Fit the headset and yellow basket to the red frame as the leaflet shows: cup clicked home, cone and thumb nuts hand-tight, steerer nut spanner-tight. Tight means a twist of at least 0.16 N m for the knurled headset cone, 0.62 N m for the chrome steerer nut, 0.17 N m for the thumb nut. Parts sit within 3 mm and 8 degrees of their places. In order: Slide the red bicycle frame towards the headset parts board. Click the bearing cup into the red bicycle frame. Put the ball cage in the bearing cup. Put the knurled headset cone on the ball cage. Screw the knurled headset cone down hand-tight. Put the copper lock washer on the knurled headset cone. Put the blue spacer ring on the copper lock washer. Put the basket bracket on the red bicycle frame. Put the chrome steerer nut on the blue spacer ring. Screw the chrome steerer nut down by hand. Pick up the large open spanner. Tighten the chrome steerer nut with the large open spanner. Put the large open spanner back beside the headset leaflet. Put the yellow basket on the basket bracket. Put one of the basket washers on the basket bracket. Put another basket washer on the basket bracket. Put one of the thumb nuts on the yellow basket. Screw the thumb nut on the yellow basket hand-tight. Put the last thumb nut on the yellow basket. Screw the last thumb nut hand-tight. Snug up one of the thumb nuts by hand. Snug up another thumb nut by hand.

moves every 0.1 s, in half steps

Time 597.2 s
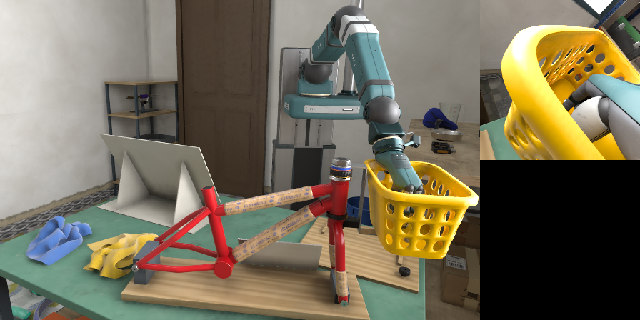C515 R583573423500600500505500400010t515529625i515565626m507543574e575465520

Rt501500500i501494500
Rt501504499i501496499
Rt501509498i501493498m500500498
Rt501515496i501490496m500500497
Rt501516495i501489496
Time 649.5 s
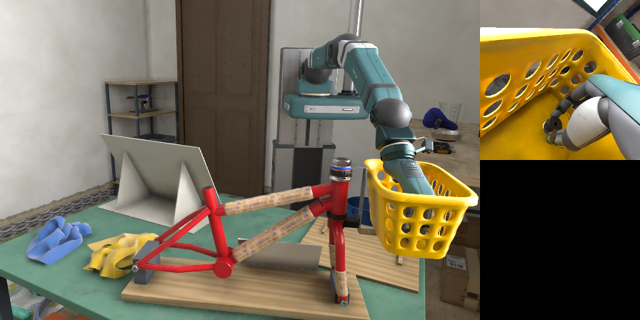C515 R580572405500600500503500400008t511529625i519561625m507544570e574484515

Rt509514496
Rt504499500i498503500
Rt503496500i498506500
Rt501496500
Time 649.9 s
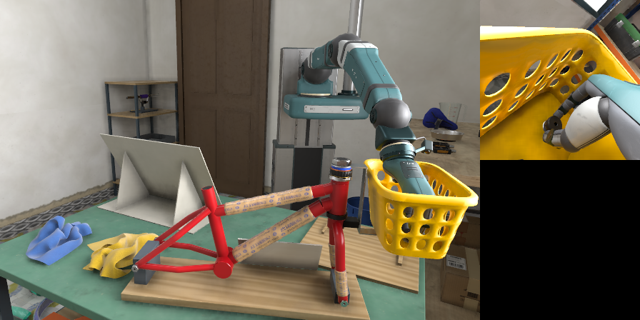C515 R580572405500600500503500400011t515528625i516563625m507544570e574484515

Rt495498500i504503500
Rt488501500i511499500
Rt484506500i514494500
Rt487508499i511492499
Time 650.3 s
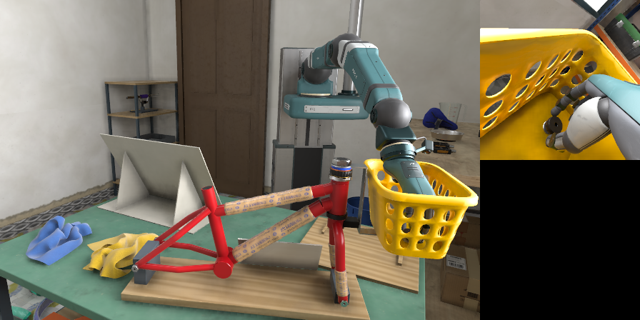C515 R580572405500600500503500400013t506526625i525565625m507544570e574484515

Rt496509499i504491499
Rt505512499i497489498
Rt510513499i493487497
Rt511508499i494491497
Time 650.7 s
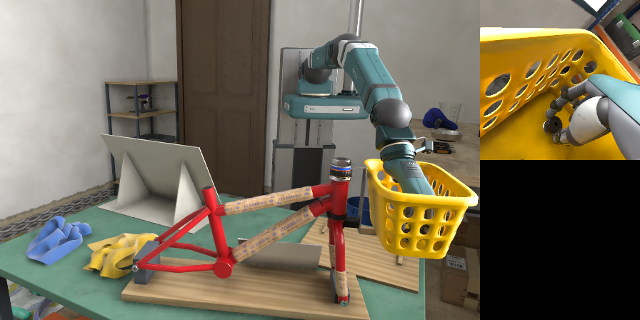C515 R580572405500600500503500400000t502535624i528556625m507544570e574484515

Rt511507499i495492497
Ri495492496
Rt512508498i495492496
Rt512509497i494492496
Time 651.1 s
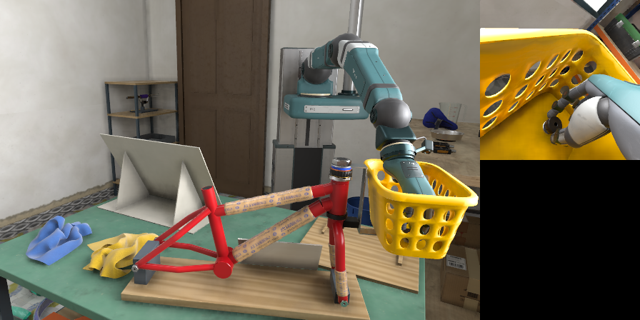C515 R580572405500600500503500400003t504533625i525558625m507544570e574484515

Rt513510497i494491496
Rt512511496i494490496
Rt512513496
hold
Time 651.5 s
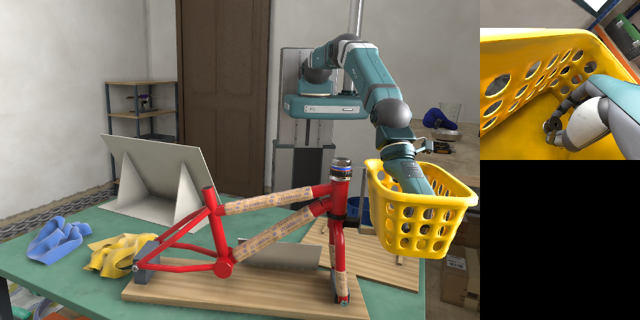C515 R580572405500600500503500400009t511529625i518561625m507544570e574484515

Rt505500500i498502500
Rt503497500i498505500
Rt502496500i498505500
Rt498497500i502503500
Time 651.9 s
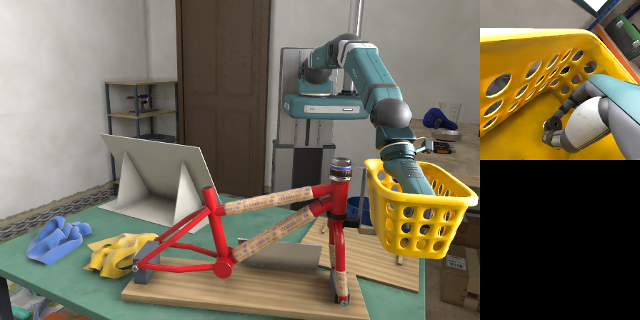C515 R580572405500600500503500400014t516526625i515565625m507544570e574484515

Rt491500500i508500500
Rt485505500i513496500
Rt485508500i513493500
Rt492509499i507492499
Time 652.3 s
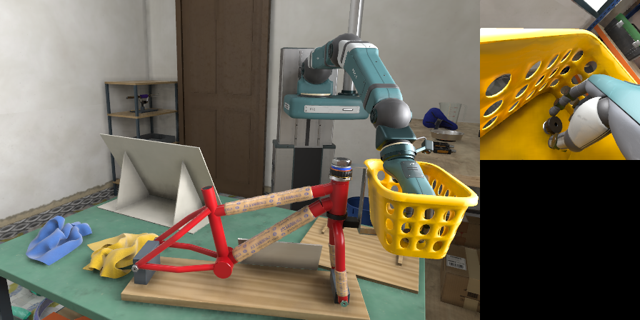C515 R580572405500600500503500400010t502528625i527563626m507544570e574484515

Rt502511499i500490498
Rt509513498i494488496
Rt510512498i493488496
Rt511507499i494491497
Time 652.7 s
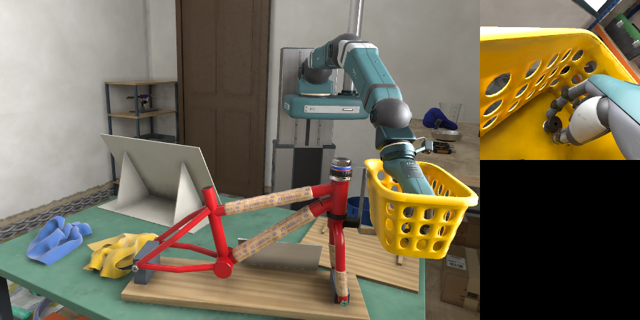C515 R580572405500600500503500400000t502535624i528557625m507544570e574484515

Rt511507499i495492497
Rt512508498i495492496
Rt513509498i495492496
Rt513510497i494491496
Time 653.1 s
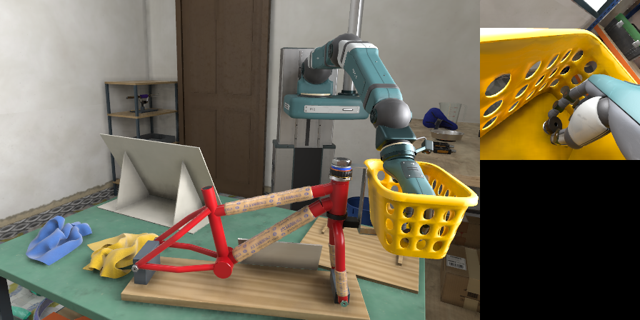C515 R580572405500600500503500400004t504532624i524559625m507544570e574484515

Rt513511496i494490496
Rt513512496i495489496
hold
hold
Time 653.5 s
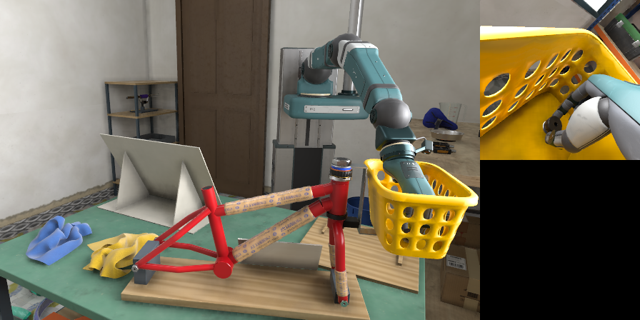C515 R580572405500600500503500400010t512528625i516562625m507544570e574484515

Rt504499500i499503500
Rt503496500i499506500
Rt501496500i500505500
Rt494499500i505502500
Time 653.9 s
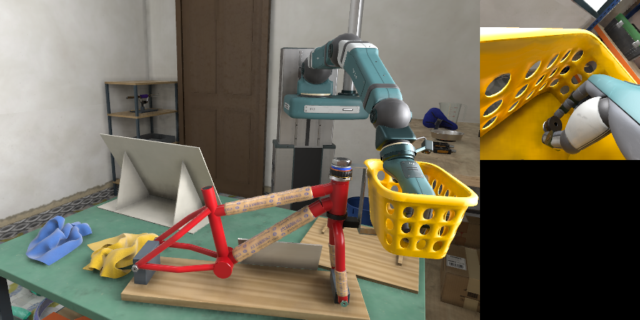C515 R580572405500600500503500400015t516525625i515566625m507544570e574484515

Rt487503500i511498500
Rt484507500i514494500
Rt489508499i510492499
Rt498510499i503491499
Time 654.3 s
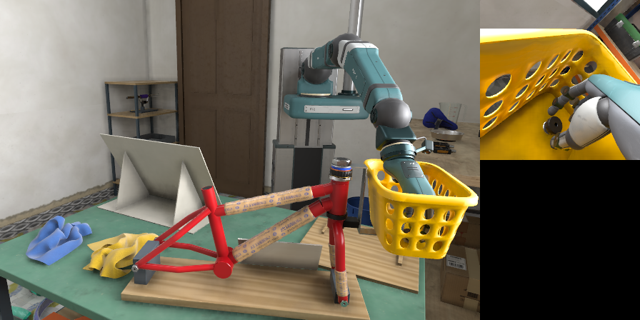C515 R580572405500600500503500400008t500530625i529562625m507544570e574484515

Rt507512499i496488498
Rt510513499i493487497
R500500500t512508499i495491497
Ri495492496
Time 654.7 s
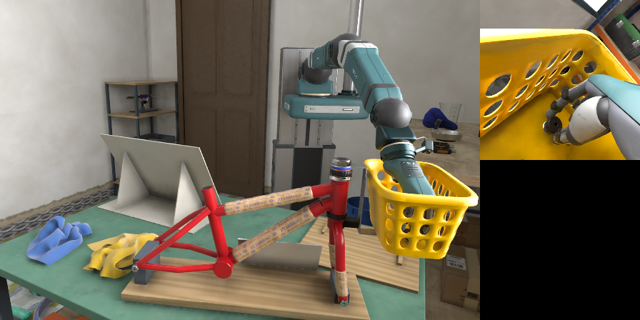C515 R580572405500600500503500400001t502534625i527557625m507544570e574484515

Rt512508498i494492496
Rt512509498
Rt512510497i494491496
Rt512511497i494490496
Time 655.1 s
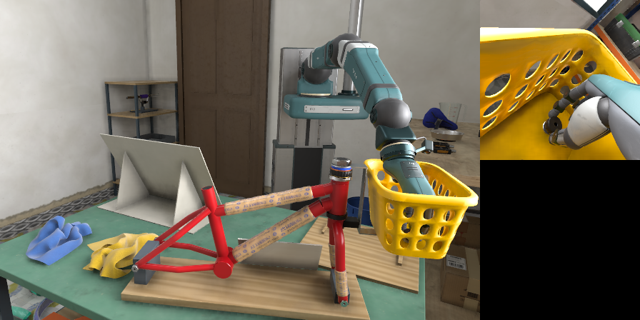C515 R580572405500600500503500400006t507531625i523560625m507544570e574484515

Rt512512496
Ri496489496
Rt509514496
Rt504499500i498502500
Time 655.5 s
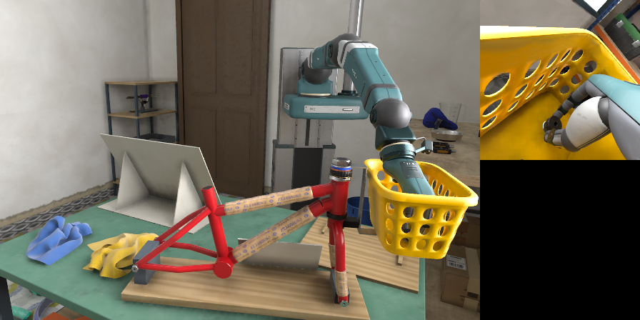C515 R580572405500600500503500400009t514529625i516562625m507544570e574484515

Rt502496500i498505500
Ri499505500
Rt496497499i503503499
Rt489501500i509500500
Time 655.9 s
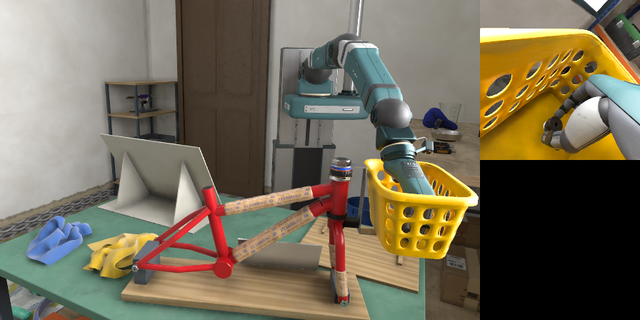C515 R580572405500600500503500400015t516525625i515566625m507544570e574484515

Rt485505500i514496500
Rt486508500i513493500
Rt494509499i506492499
Rt503511499i498489498
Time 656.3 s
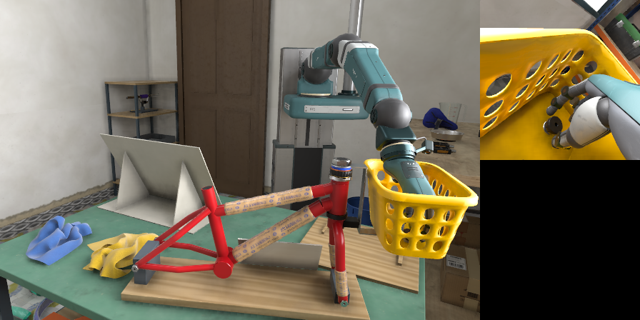C515 R580572405500600500503500400006t499531625i530560625m507544570e574484515

Rt510513499i494487497
Rt512508500i494490498
Rt511507499i495492497
Rt511507498i495492496
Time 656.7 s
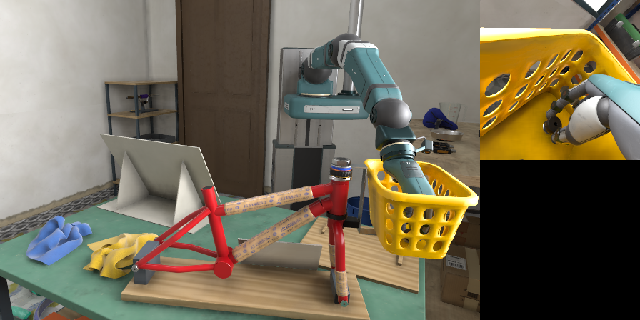C515 R580572405500600500503500400001t503534625i527557625m507544570e574484515

Rt511508498i494492496
Rt512509497i494492496
Rt512510497i493492496
Rt512511496
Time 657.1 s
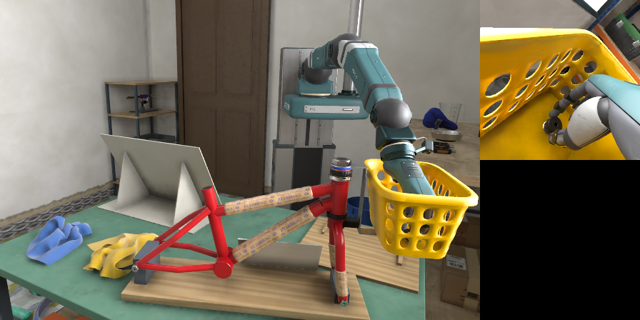C515 R580572405500600500503500400006t507531625i522560625m507544570e574484515

Rt511513496i495489496
Rt510514496i498489496
Rt505500500i497501500
Rt503498499i499504500
